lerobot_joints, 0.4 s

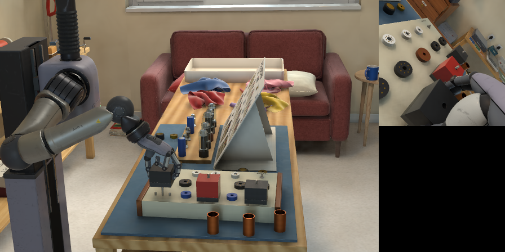R joints 145 113 54 119 -106 -77 13, 401 -392 115, -1 2 -100, 100 -4 -1, 50, tips 14 8 105, 20 70 105, 6 70 105, -9 36 46. Torso joints 730. Base. Camera 668 -1799 718, -13 94 -31, 99 13 -3
{"j1.pos": 144.6, "j2.pos": 112.9, "j3.pos": 54.3, "j4.pos": 119.4, "j5.pos": -106.3, "j6.pos": -77.2, "j7.pos": 12.9, "grip.pos": 62, "thumb_x.pos": 13.5, "thumb_y.pos": 8.0, "thumb_z.pos": 104.6, "index_x.pos": 20.0, "index_y.pos": 70.3, "index_z.pos": 105.4, "middle_x.pos": 5.8, "middle_y.pos": 70.2, "middle_z.pos": 105.4, "ring_x.pos": -9.0, "ring_y.pos": 36.2, "ring_z.pos": 46.4, "t1.pos": 730.1, "forward.pos": 0.0, "left.pos": 0.0, "turn_left.pos": 0.0}

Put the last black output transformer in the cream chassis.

{"j1.pos": 144.6, "j2.pos": 115.1, "j3.pos": 51.2, "j4.pos": 119.8, "j5.pos": -108.9, "j6.pos": -74.8, "j7.pos": 12.3, "grip.pos": 43, "thumb_x.pos": 15.6, "thumb_y.pos": 46.0, "thumb_z.pos": 93.7, "index_x.pos": 18.5, "index_y.pos": 51.5, "index_z.pos": 102.4, "middle_x.pos": 5.0, "middle_y.pos": 49.5, "middle_z.pos": 99.4, "ring_x.pos": -9.0, "ring_y.pos": 36.2, "ring_z.pos": 46.3, "t1.pos": 730.2, "forward.pos": 0.0, "left.pos": 0.1, "turn_left.pos": 0.0}
